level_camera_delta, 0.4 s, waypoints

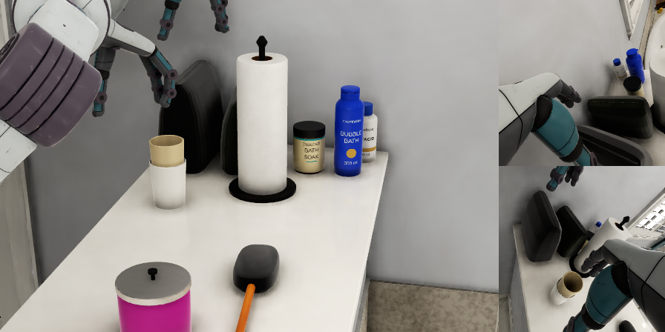R -224 461 1474, 0 100 0, 85 0 53, 105, tips 21 -5 154, 30 121 155, 5 120 155. L -123 389 1754, 0 100 0, -85 0 -53, 119, tips 21 13 152, 30 -130 154, 6 -130 154. Camera 687, 0 37 93, 100 1 0

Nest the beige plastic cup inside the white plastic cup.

done
